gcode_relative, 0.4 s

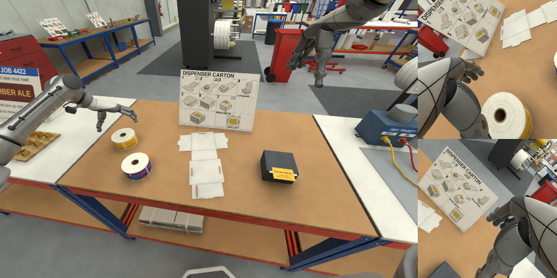R 529 -297 1272, 0 0 -100, 100 0 0, 104, tips 9 -10 133, 25 112 135, 7 113 135, -11 113 131. L 734 360 975, 0 0 -100, -46 89 0, 104, tips 7 26 126, 25 -128 125, 7 -128 126, -11 -129 121. Base. Camera 138 -8 1427, 72 -7 -69, -9 -100 0

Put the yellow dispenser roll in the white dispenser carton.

T2 G91 G1 X0.6 Y-0.1 Z-36.6
